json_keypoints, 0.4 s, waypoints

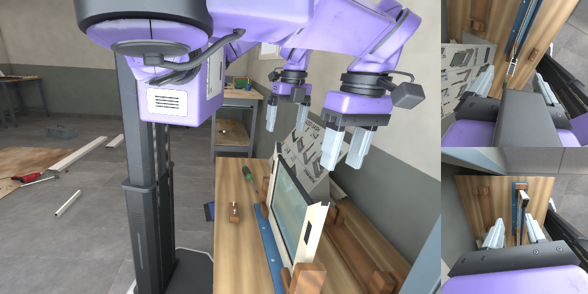R 437 -278 339, 0 0 -100, -91 -41 0, 46. L 353 -44 332, 0 0 -100, -91 -41 0, 85. Base. Camera 284 -678 496, -17 91 -37, 98 20 5
{"right": {"points": [436.9, -278.5, 459.1, 466.6, -264.8, 339.1, 406.5, -291.7, 339.2]}, "left": {"points": [353.2, -44.3, 452.0, 305.7, -66.0, 332.0, 400.9, -22.7, 332.1]}, "base": [0.0, 0.0, 0.000]}

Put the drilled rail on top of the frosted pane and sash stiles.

{"right": {"points": [436.6, -277.7, 460.0, 466.3, -264.1, 339.9, 406.2, -291.0, 340.0]}, "left": {"points": [352.7, -43.0, 452.7, 305.3, -64.8, 332.6, 400.6, -21.5, 332.8]}, "base": [13.1, 1.4, 0.220]}
